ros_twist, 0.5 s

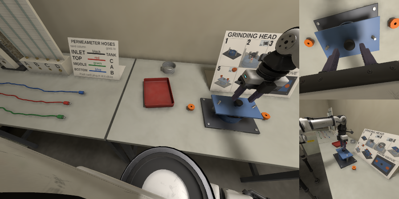R 629 -251 132, 0 0 -100, 16 -99 0, 52. Base. Camera 242 22 490, 59 18 -78, 29 -96 0

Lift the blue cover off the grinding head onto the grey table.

twist: {linear: {x: 0.002, y: -0.002, z: -0.052}, angular: {x: 0.00, y: 0.00, z: 0.00}}
gripper: {position: 0.052}
cmd_vel: {linear: {x: 0.000, y: 0.000}, angular: {z: 0.000}}
